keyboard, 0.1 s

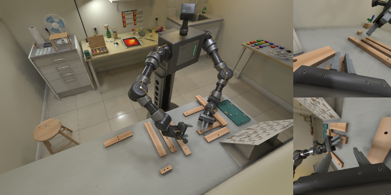R 280 850 475, 75 57 32, -36 77 -53, 68. L 422 932 526, -43 29 -85, -89 -2 45, 14. Base. Camera 975, -1 73 69, 100 2 0

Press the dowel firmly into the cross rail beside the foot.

L> r8 s1 x1
